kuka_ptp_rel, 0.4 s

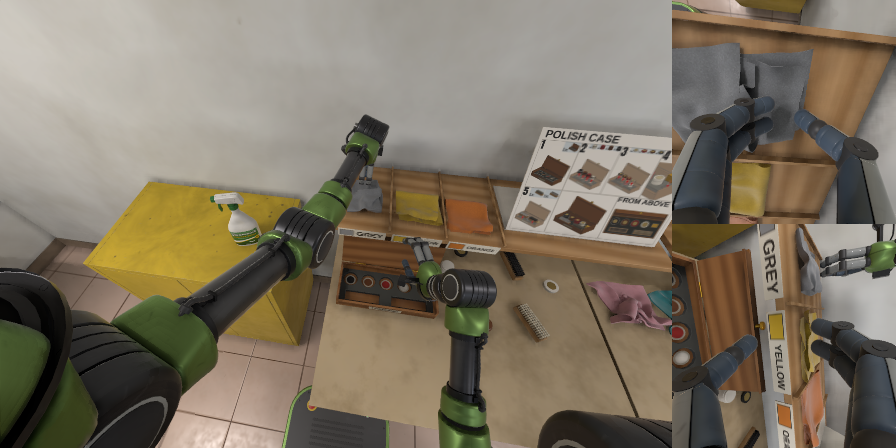R joints -2 -13 134 14 -97 -9, 505 -134 1170, 85 34 -41, 43 0 90, 52, tips 0 -35 145, 12 34 147, -12 34 147. L joints -19 54 48 -13 -63 -160, 788 6 1171, 1 0 -100, 100 0 1, 19, tips 0 19 145, 12 -17 147, -12 -17 147. Torso joints 814. Base. Camera 108 10 1811, 59 9 -80, 14 -99 0

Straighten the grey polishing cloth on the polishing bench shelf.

R: GRIP(52.7)
L: PTP_REL {A1 0.00, A2 -0.23, A3 -2.06, A4 -0.28, A5 2.23, A6 0.60}
